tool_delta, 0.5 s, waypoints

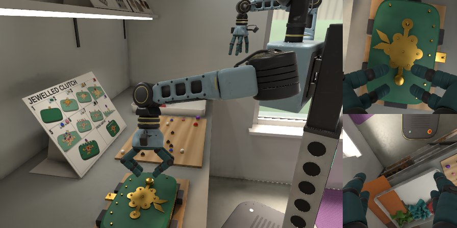R 362 148 1308, 0 100 0, -62 0 -78, 112, tips 19 -66 131, 19 66 131, -19 66 131, -19 -66 131. L -63 390 529, -2 94 -34, -100 0 5, 30, tips 19 23 109, 19 -23 109, -19 -23 109, -19 23 109. Base. Camera 476, 0 36 93, 100 0 0

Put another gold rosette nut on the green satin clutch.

R500500500500500500500 L487502494501500499495t500498499i500503499m500503499r500497499 B500500500
